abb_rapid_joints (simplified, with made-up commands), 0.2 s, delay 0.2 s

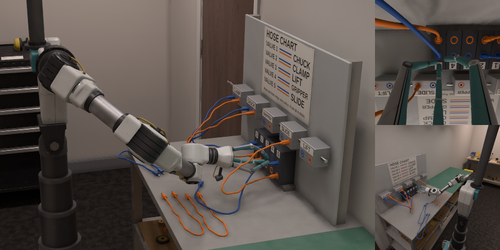R joints 56 50 -99 90 -40 -51 65, 747 -240 119, 98 0 -20, 10 86 49, 15, tips 0 -7 200, 22 14 200, -3 7 200. Torso joints 456. Base. Camera -143 -2156 1025, 28 90 -34, 96 -29 1
MoveAbsJ [55.7,49.9,-99.1,89.9,-40.5,-50.9,65.1], v10, fine, tool0;
g_MoveTo 14.7;
Set_thumb [0.0,-6.8,199.7];
Set_index [22.5,13.6,199.6];
Set_middle [-3.3,7.5,200.3];
Set_torso [455.7];
Set_base [0.0,0.0,0.0];

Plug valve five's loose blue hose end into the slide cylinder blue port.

MoveAbsJ [73.5,58.7,-106.7,112.9,3.1,-45.6,31.6], v500, fine, tool0;
g_MoveTo 13.4;
Set_thumb [0.0,-5.9,199.9];
Set_index [22.9,13.3,199.6];
Set_middle [-5.5,4.1,199.2];
